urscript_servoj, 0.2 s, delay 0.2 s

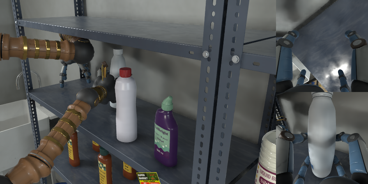R joints -10 39 -50 90 44 -31 123, 632 468 128, 28 95 -11, 66 -27 -70, 111, tips 0 -66 178, 60 4 178, 3 65 178, -68 -3 178. L joints 24 80 85 99 -74 -99 25, 323 842 36, 12 2 -99, 83 -55 9, 195, tips 0 110 179, 110 0 179, 0 -110 179, -110 0 179. Torso joints 658. Camera 776 -664 498, -4 94 -34, 100 5 0
servoj([-0.1764, 0.6816, -0.8687, 1.5775, 0.7726, -0.5390, 2.1541]) # right
rq_move(110) # right
set_thumb([0.000, -0.066, 0.178]) # right
set_index([0.060, 0.004, 0.178]) # right
set_middle([0.003, 0.065, 0.178]) # right
set_ring([-0.068, -0.003, 0.178]) # right
servoj([0.4249, 1.4010, 1.4875, 1.7229, -1.2929, -1.7209, 0.4396]) # left
rq_move(0) # left
set_thumb([0.000, 0.110, 0.179]) # left
set_index([0.110, 0.000, 0.179]) # left
set_middle([0.000, -0.110, 0.179]) # left
set_ring([-0.110, 0.000, 0.179]) # left
set_torso([0.658])

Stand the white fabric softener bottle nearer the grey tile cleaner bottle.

servoj([-0.0211, 0.4923, -0.8916, 1.8567, 0.6754, -0.6747, 2.1645]) # right
rq_move(130) # right
set_thumb([0.000, -0.044, 0.174]) # right
set_index([0.029, -0.018, 0.168]) # right
set_middle([-0.013, 0.032, 0.169]) # right
set_ring([-0.035, 0.017, 0.169]) # right
servoj([0.4242, 1.4006, 1.4877, 1.7239, -1.2917, -1.7201, 0.4390]) # left
